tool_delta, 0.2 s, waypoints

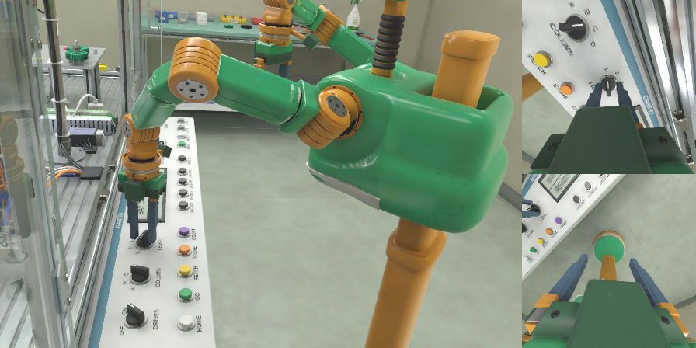R 44 298 950, 0 100 0, 58 0 81, 80. L -187 525 761, 0 100 0, -98 0 22, 27. Camera 1314, 4 44 90, 100 -9 0

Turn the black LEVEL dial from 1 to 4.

R500500500500500500500 L501499500500500500500
